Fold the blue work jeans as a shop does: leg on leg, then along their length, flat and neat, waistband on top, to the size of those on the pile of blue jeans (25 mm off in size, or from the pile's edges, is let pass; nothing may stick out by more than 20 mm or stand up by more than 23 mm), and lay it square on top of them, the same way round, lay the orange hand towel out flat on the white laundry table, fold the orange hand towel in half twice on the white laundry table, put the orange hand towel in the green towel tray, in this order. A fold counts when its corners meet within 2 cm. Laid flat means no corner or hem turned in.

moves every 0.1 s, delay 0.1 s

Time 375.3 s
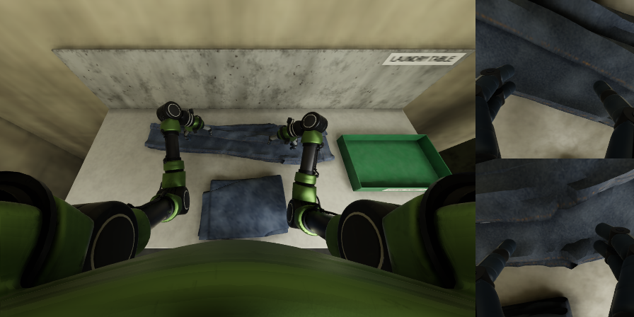C563 R551672359501599514599501487098t500442646i512557647m488557647e555649269 L446674374500599516599498516098t500558646i512443647m488443647e437645282 E500563

L510502496
R495501497500497500500
hold
R499499499
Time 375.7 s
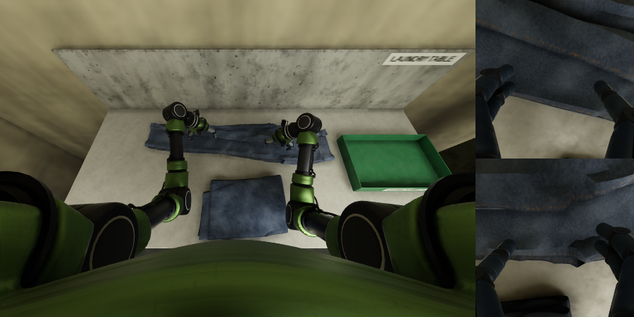C563 R547673357501599513600500495099t500441646i512558647m488557647e554649268 L451675373500599515600499508099t500559646i512443647m488443647e439645282 E500563

R500499499500500500500 L500500499
hold
hold
R500502500 L500502499501501500500
R500505500 L499505500
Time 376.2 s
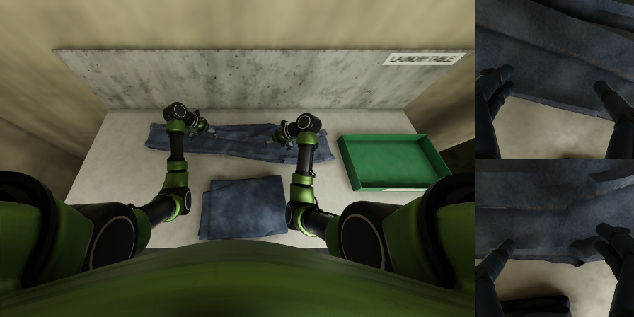C563 R547673357501599513600500496099t500441646i512558647m488557647e554649268 L451675373500599515600499508099t500559646i512443647m488443647e439645281 E500563

R500509501501500500500 L499510500502502500500
R500512502502500500500 L499513500
R500516504503500500500 L499517502502502500500
R501517507 L499519504502503500500
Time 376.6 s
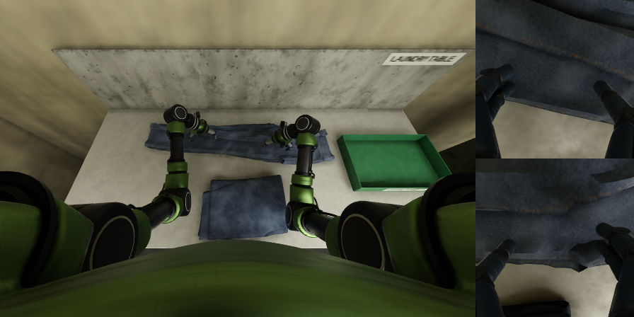C563 R547676358501599515600500496099t500441646i512558647m488557647e554649267 L450678373501599517600498506099t500559646i512443647m488443647e438646280 E500563

R501514513 L499516509
R501508520501500500500 L499510514
R500504525 L500504517
R500501527 L500502519501500500500
